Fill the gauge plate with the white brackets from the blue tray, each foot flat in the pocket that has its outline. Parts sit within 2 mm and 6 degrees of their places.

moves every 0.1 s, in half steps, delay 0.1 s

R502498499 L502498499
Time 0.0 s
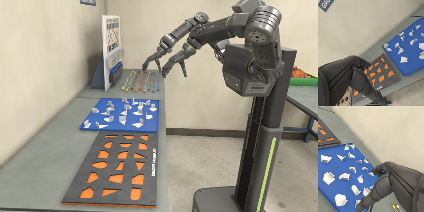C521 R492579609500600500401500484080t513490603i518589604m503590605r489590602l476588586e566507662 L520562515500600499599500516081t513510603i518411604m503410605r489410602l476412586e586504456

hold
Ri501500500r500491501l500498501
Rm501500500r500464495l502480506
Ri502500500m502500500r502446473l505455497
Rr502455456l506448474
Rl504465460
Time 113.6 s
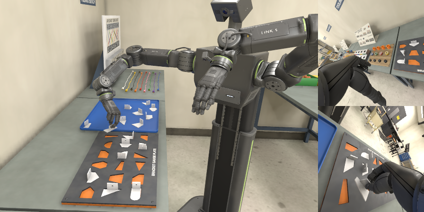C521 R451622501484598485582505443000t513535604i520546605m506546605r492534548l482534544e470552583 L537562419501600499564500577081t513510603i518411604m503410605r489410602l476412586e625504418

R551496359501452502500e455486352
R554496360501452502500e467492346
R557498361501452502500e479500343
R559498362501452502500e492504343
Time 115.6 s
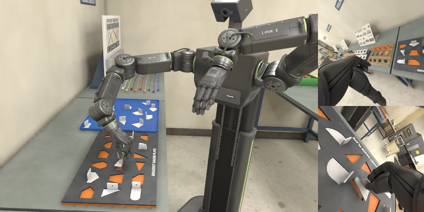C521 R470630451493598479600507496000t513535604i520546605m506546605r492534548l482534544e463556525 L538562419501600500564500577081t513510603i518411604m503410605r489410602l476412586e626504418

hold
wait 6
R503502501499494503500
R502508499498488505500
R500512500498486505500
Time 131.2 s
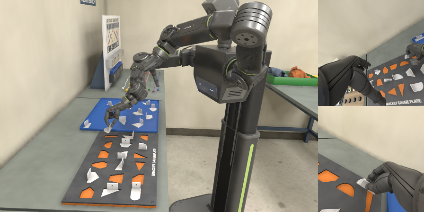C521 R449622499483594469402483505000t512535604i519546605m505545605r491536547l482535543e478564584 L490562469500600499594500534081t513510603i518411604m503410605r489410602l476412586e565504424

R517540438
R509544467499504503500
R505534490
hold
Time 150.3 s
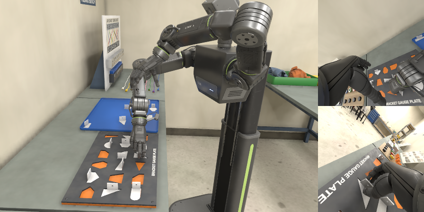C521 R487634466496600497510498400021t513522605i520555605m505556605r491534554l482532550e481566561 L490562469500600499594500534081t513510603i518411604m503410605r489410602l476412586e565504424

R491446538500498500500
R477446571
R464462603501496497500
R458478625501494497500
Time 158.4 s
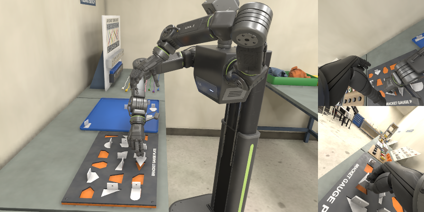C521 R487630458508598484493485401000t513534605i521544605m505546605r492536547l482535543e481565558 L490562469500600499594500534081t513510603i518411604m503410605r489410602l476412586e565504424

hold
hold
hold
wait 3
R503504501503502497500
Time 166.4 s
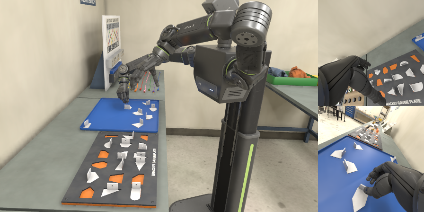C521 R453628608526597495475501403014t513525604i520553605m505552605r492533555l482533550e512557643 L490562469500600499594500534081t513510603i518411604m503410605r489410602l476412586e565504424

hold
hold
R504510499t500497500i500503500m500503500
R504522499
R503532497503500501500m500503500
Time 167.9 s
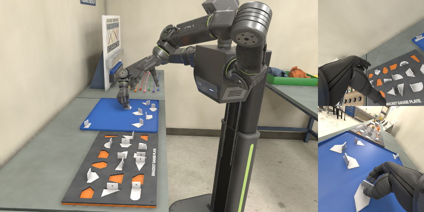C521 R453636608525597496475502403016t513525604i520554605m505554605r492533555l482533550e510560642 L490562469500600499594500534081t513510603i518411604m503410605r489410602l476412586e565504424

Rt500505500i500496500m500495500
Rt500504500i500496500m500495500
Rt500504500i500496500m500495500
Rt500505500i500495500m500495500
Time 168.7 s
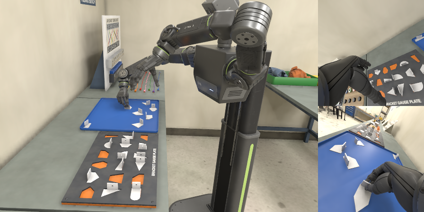C521 R453635608525597496475502403001t513532605i520545606m505545606r492533555l482533550e510560642 L490562469500600499594500534081t513510603i518411604m503410605r489410602l476412586e565504424

Rt501514494i499496497m499493496r500500497l500500498
Rt501514494i499495497
Rt501514495i499494497m499492496l501500498
Ri498493498r500500498l501500498
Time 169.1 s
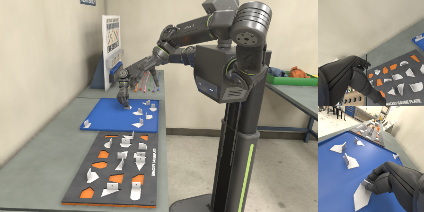C521 R453636608525597496475502403000t513534604i520545605m505545605r492534553l482533549e510560642 L490562469500600499594500534081t513510603i518411604m503410605r489410602l476412586e565504424

Rr500500498
Rr500500498l500500498
hold
Rr500500498l500500498
hold
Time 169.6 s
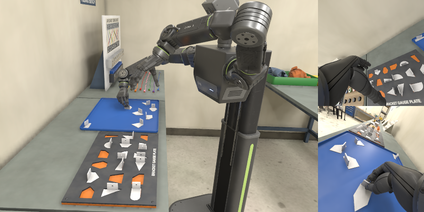C521 R453636608525597496475502403000t513534605i519545605m505544605r492533550l482533545e510560642 L490562469500600499594500534081t513510603i518411604m503410605r489410602l476412586e565504424

R502488499
R502472499r499501498l500501498
R504446499
R504418499
R504416499
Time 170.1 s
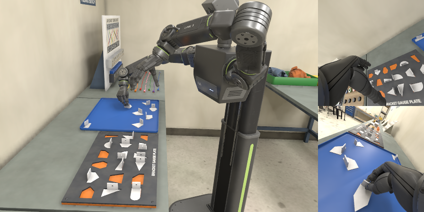C521 R453631608525597496475502403000t513534605i519545605m505544605r492534548l482534543e512558644 L490562469501600499594500534081t513510603i518411604m503410605r489410602l476412586e565504424

R504440499
Rm500493497r500501499l500501499
hold
hold
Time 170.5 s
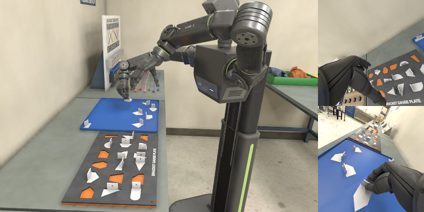C521 R453622608525597496475502403000t513534605i519545605m505544606r491535547l482535543e514556645 L490562469500600499594500534081t513510603i518411604m503410605r489410602l476412586e565504424

R502496499
hold
B503505503
B507515508
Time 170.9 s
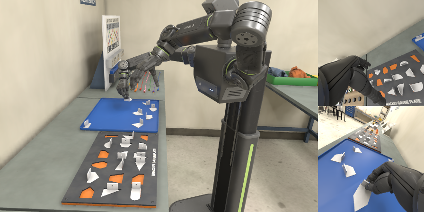C521 R453622608525597496475502403000t513534605i519545605m506544606r492535547l482535542e514556644 L490562469500600499594500534081t513510603i518411604m503410605r489410602l476412586e565504423

R502498495500500500500 B512526514
R502496489 B517535519
B522543524
B525550527
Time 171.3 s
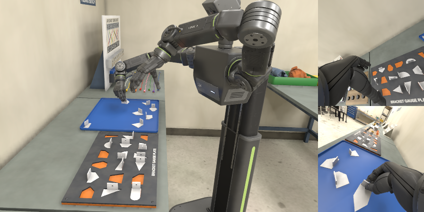C521 R449622588525597496480502402000t513534605i519545605m506544606r492535547l482535542e506556624 L492562451500600499592500538081t513510603i518411604m503410605r489410602l476412586e570504406

B527556530
B528559532
B529561533
R504496499 B528560533
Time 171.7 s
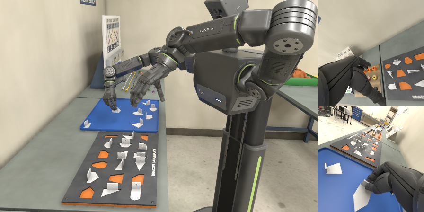C521 R442622549526597499489502401000t513534605i519545605m506544606r492535547l482535542e496556589 L497562416501600499589500546081t513510603i518411604m503410605r489410602l476412586e579504378

B527557532
B525552529
B522545525
B518537520
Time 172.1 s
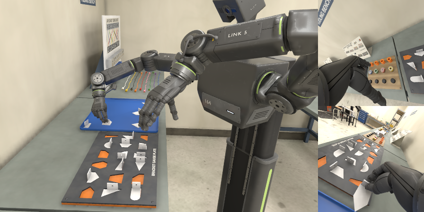C521 R439622513526597501497502400000t513534605i519545605m506544606r492535547l482535542e491556563 L505562385501600500585500553081t513510603i518411604m503410605r489410602l476412586e588504358

B514528515
B509518510
hold
hold
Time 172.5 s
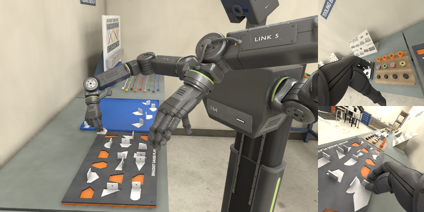C521 R439621491526597503502502400000t513534605i519545605m506544606r492535547l482535542e488556544 L511562367500600500582500558081t513510603i518411604m503410605r489410602l476412586e596504344

hold
hold
hold
hold
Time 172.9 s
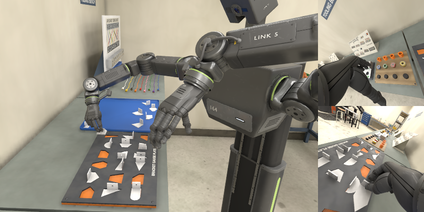C521 R439622493526597502502501400000t513534605i519545605m506544606r492535547l482535542e488556544 L511562369501600499582500557081t513510603i518411604m503410605r489410602l476412586e595504344

hold
hold
hold
hold
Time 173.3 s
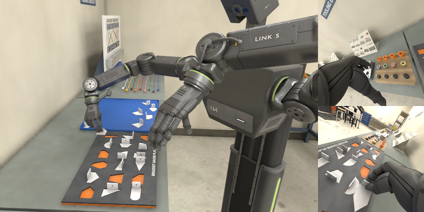C521 R439622492526597502502502400000t513534605i519545605m506544606r492535547l482535542e488556544 L511562368501600499582500557081t513510603i518411604m503410605r489410602l476412586e595504344

hold
hold
hold
hold
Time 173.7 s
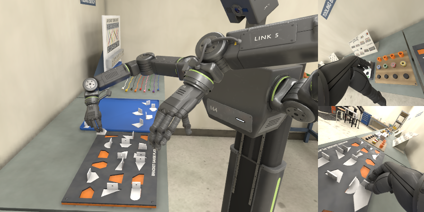C521 R439622492526597502502502400000t513534605i519545605m506544606r492535547l482535542e488556544 L511562368501600499582500557081t513510603i518411604m503410605r489410602l476412586e595504344

hold
R505498479
R506496455
R509496422501502502500
R512496397501502504500
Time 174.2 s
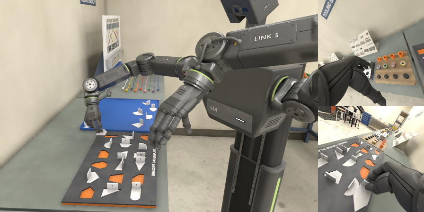C521 R439622488526597502502502400000t513534605i519545605m506544606r492535547l482535542e487556542 L511562368501600499582500557081t513510603i518411604m503410605r489410602l476412586e595504344

R514498379501504504500i499495498m499492496r500501500
R516498368502502506500
R517496363502504506500
R516496361502504506500
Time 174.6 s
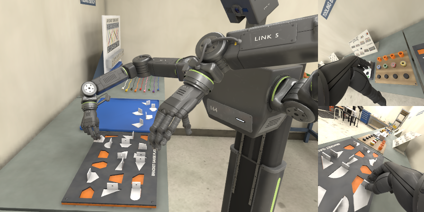C521 R441622469524597503500503400000t513534605i519545605m505544606r492536547l482535542e481558536 L511562368501600499582500557081t513510603i518411604m503410605r489410602l476412586e595504344

R515496360502504506500e455510425
R515496360e454504417
R515496360502504506500e455504410
R517496359502504506500
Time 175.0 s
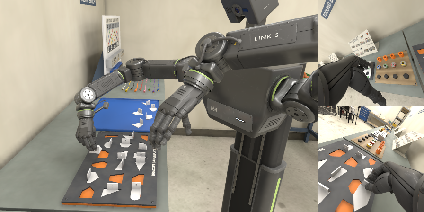C521 R443622447522598504498505400000t513534605i519545605m505544606r492536547l482535542e474560523 L511562368501600499582500557081t513510603i518411604m503410605r489410602l476412586e595504344

R518496361502504506500
R516498361502504506500
R517498363
R514500368502504506500e478500386
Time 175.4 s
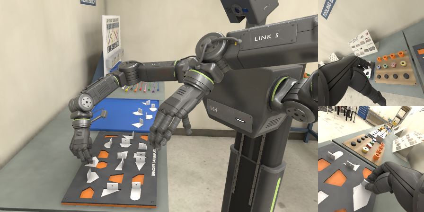C521 R445622425519598506496507400000t513534605i519545605m505544606r492536547l482535542e469561507 L511562368501600499582500557081t513510603i518411604m503410605r489410602l476412586e595504344

R514514385
R510528408
R508540441
R504544471
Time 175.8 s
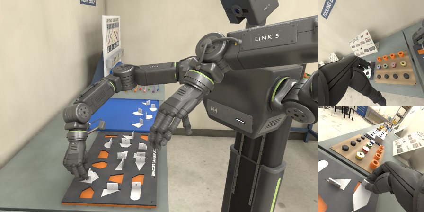C521 R447623408518598507495508400000t513534605i519545605m505544606r492536547l482535542e467562495 L511562368501600499582500557081t513510603i518411604m503410605r489410602l476412586e596504344

R503534490
hold
hold
hold
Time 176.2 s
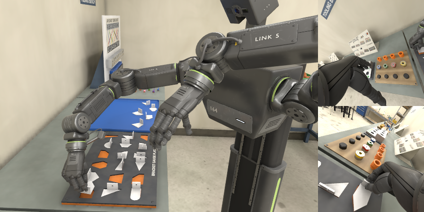C521 R447629405518598506495507400000t513534605i519545605m505544606r492536547l482535542e468565490 L511562368501600499582500557081t513510603i518411604m503410605r489410602l476412586e596504344

hold
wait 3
Rt500513495m499493496
hold
R501498504
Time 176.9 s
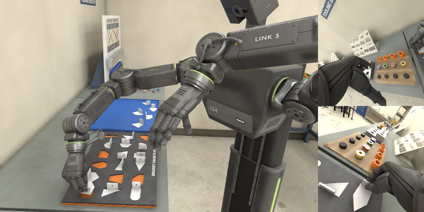C521 R447630405518598506495507400000t513534605i519545605m505544605r492536547l482535542e468565491 L511562368501600499582500557081t513510603i518411604m503410605r489410602l476412586e596504344

hold
hold
hold
hold
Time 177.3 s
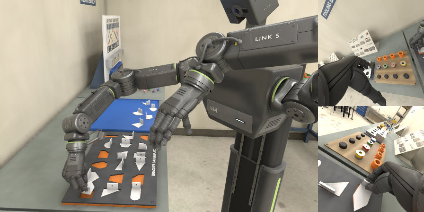C521 R447630405518598506495507400000t513534605i519545605m505544605r492536547l482535542e468565491 L511562368501600499582500557081t513510603i518411604m503410605r489410602l476412586e596504344

R502504499500488500500
R504508499502478499500
R504512499502478499500
R503514501
R503514501500492500500
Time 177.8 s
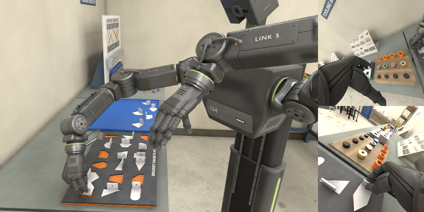C521 R447631405517598509504508400000t513534605i519545605m505544605r492536547l482535542e468567488 L511562368501600499582500557081t513510603i518411604m503410605r489410602l476412586e596504344

R503514501
R504510499
R506506498
R506502498499500498500
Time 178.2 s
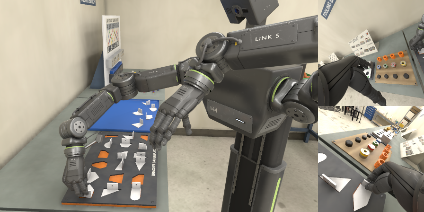C521 R447633405517598509507508401000t513534605i519545605m505544605r492536547l482535542e469569487 L511562368501600499582500557081t513510603i518411604m503410605r489410602l476412586e596504344

R502500499495500493500
R501500502495500491500
R499502503494500489500
R498504505494500489500
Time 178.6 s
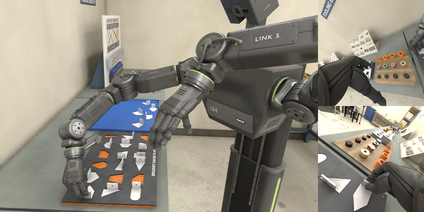C521 R447634404520598507507506400000t513534605i519545605m505544605r492536547l482535542e469570487 L511562368501600499582500557081t513510603i518411604m503410605r489410602l476412586e596504344

R497506508495502491500
hold
R500502504497500497500
hold
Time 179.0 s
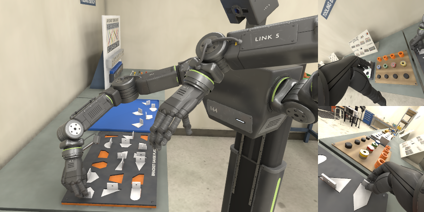C521 R447635405525597504506503400000t513534605i519545605m505544605r492536547l482535542e470572487 L511562368501600499582500557081t513510603i518411604m503410605r489410602l476412586e596504344

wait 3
Rt500507498i500497499m500497499
Rt499500500i500499500m500499500
Rt500499500i500501500m500501500
Rt500498500i499502500m500502500
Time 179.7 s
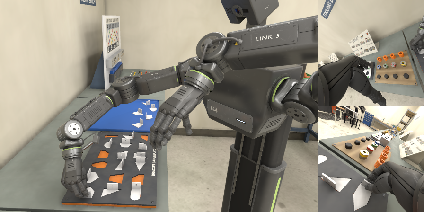C521 R446635405525597504507502400001t513532605i520546606m505545606r492536547l482535542e470572487 L511562368501600499582500557081t513510603i518411604m503410605r489410602l476412586e596504344

Rt500498500i500503500m500502500
Rt500497500i500503500m500503500
Rt500492500i500508500m500508500r500500502l500499503
Rm500509500r500499503
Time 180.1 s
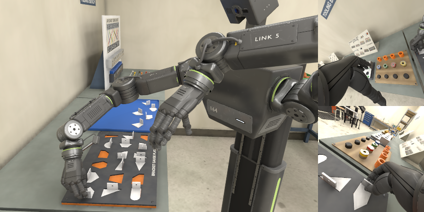C521 R446635405525597504507502400008t513529605i519550606m505549606r492536547l482535543e470572487 L511562368501600499582500557081t513510603i518411604m503410605r489410602l476412586e596504344

Ri500506500r500498506l501498505
Rr500500504l500499502
Rr500500502
Rr500500502l500500501
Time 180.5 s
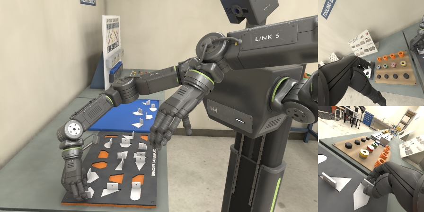C521 R446635405525597504507502400020t513523605i519556606m505556606r492534553l482533547e470572487 L511562368501600499582500557081t513510603i518411604m503410605r489410602l476412586e596504344

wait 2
Rr500500502l500500501
R503498501l500500501
R503486501l500500501
R503464503l500500501
R502448523500504500500e490464530
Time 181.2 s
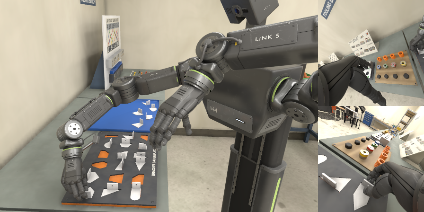C521 R446633405525597504507502400020t513523605i519556606m505556606r492534555l482533549e469571487 L511562368501600499582500557081t513510603i518411604m503410605r489410602l476412586e596504344

R498442556501512502500l501500501e493460571
R496452596501524502500e499462611
R494470624501536502500e511468637
R494486641499542503500e524468647
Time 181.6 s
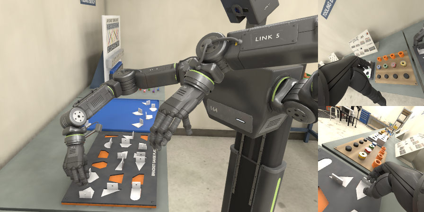C521 R445626417524597501496502400020t513523605i519556606m505556606r492534555l482533550e469565502 L511562368501600499582500557081t513510603i518411604m503410605r489410602l476412586e596504344

R496494649499546503500e539472650
R499498650501548504500e549472642
R501500649501548504500e558472632
R503500649501548504500
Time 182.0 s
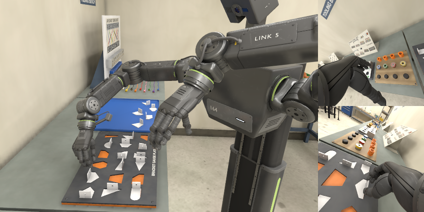C521 R444625440521598495470502405020t513523605i519556606m505556606r492534555l482533550e476560526 L511562368501600499582500557081t513510603i518411604m503410605r489410602l476412586e595504344

R505498650501548504500
R507498649501548504500
R509498648503548503500
R511500648503548503500
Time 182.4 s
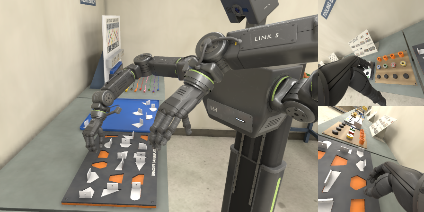C521 R444625464517598491446501416020t513523605i519556606m505556606r492534555l482533550e489555545 L511562368501600499582500557081t513510603i518411604m503410605r489410602l476412586e595504344

R513500647503550503500
R515498646503550503500
R517498647503548503500
R519498647505548502500e594468552
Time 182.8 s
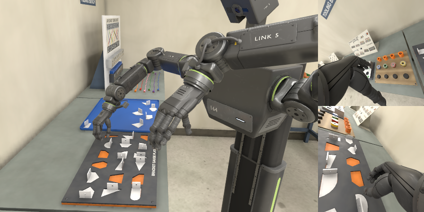C521 R446625487512599488425501434020t513523605i519556606m505556606r492534555l482533550e504549557 L511562368501600499582500557081t513510603i518411604m503410605r489410602l476412586e595504344

R521498646505548502500e594472544
R523498645505548502500e596474539
R527498646504548500500
R529498645505548502500
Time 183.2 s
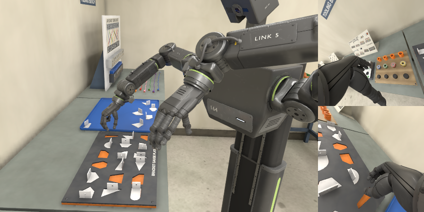C521 R449625511507599488410501456020t513523605i519556606m505556606r492534555l482533550e520545564 L511562368501600499582500557081t513510603i518411604m503410605r489410602l476412586e595504344

R529498645505550502500
R531498644505550502500
R533498644504550500500e574486510
R536498645506548500500e571492507
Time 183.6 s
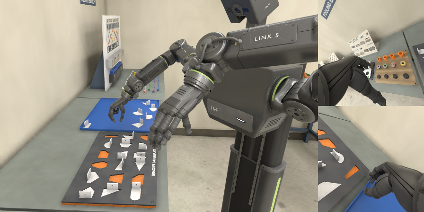C521 R452625531504599488402501479020t513523605i519556606m505556606r492534555l482533550e530541566 L511562368501600499582500557081t513510603i518411604m503410605r489410602l476412586e595504344

R537498644506548500500
R539498643506548500500
R541498643506550500500
R543498642506550500500
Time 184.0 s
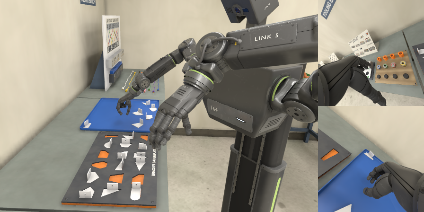C521 R458625557501600491400501509020t513523605i519556606m505556606r492534555l482533550e543539567 L511562368501600499582500557081t513510603i518411604m503410605r489410602l476412586e595504344

R545498641506550500500e547504499
R547498641506550500500e542506499
R549498640506550500500e532506499
R550498639506548498500e525508499
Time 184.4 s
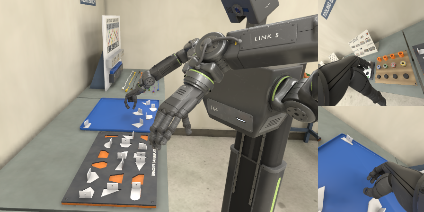C521 R465625580499600494407501536020t513523605i519556606m505556606r492534555l482533550e549540567 L511562368501600499582500557081t513510603i518411604m503410605r489410602l476412586e595504344

R550496639506548498500e517510500
R552496638506548498500e511510500
R554496638506550498500
R555496635506550498500
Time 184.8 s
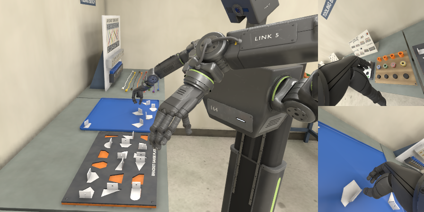C521 R473625602499600496419501559020t513523605i519556606m505556606r492534555l482533550e551541567 L511562368501600499582500557081t513510603i518411604m503410605r489410602l476412586e595504344

R555496635506550498500
R555498629505546496500
R551498618505538496500
R542504593505528496500
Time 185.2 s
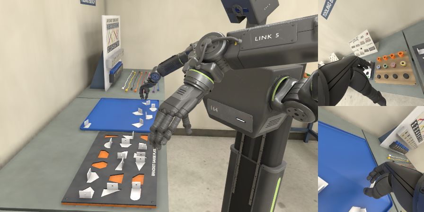C521 R482625623500600498437501578020t513523605i519556606m505556606r492534555l482533550e550544567 L511562368501600499582500557081t513510603i518411604m503410605r489410602l476412586e595504344

R528516564504518499500
R518522536
hold
hold
